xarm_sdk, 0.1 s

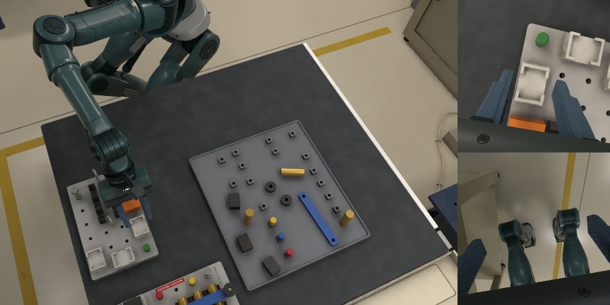R 416 -29 228, 0 0 -100, 0 -100 0, 110. L 414 635 73, 12 44 -89, 96 -27 0, 43. Base. Camera 516 1039 1034, -35 -37 -86, -77 63 4
right.set_servo_cartesian([415.7, -28.9, 228.2, 180.0, 0.0, 0.0])
right.set_gripper_position(850)
left.set_servo_cartesian([414.4, 634.9, 73.4, -179.7, -26.9, 74.3])
left.set_gripper_position(331)
base.move(0.0, 0.0, 0.0)

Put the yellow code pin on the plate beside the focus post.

right.set_servo_cartesian([415.6, -28.9, 228.4, 180.0, 0.0, 0.0])
left.set_servo_cartesian([401.3, 645.1, 102.4, -179.6, -26.2, 74.3])
